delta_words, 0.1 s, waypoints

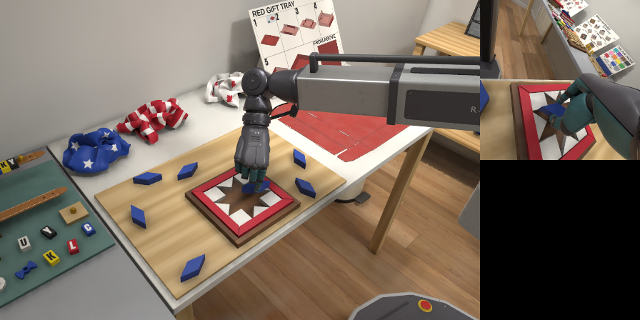R 68 626 669, -1 100 -3, -9 -3 -100, 7, tips 15 27 122, 15 66 123, 7 33 73, -8 29 66, -17 31 58. Base. Camera 1492, 3 64 77, 100 -4 0

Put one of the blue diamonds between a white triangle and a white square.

R down 10 away 1 tipaway 0 close 7t500507498i501494499m500500500r500500498l500500501 B500500500
